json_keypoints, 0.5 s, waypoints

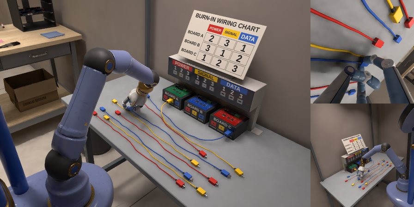R 507 231 877, -6 53 -85, 3 85 53, 23, tips 0 28 102, 14 4 144, -14 4 144. Base. Camera -133 -618 1569, 59 61 -53, 73 -68 3
{"arm": {"points": [513.7, 167.9, 978.9, 506.3, 213.1, 865.9, 507.5, 249.3, 888.4], "thumb": [0.0, 28.4, 101.7], "index": [14.4, 3.8, 144.0], "middle": [-14.1, 4.0, 144.0]}, "base": [0.0, 0.0, 0.000]}

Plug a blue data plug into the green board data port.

{"arm": {"points": [493.3, 133.2, 1044.5, 508.1, 181.5, 934.8, 518.0, 203.1, 949.1], "thumb": [0.0, 28.3, 101.8], "index": [-1.3, 2.5, 136.3], "middle": [2.5, 2.3, 136.2]}}
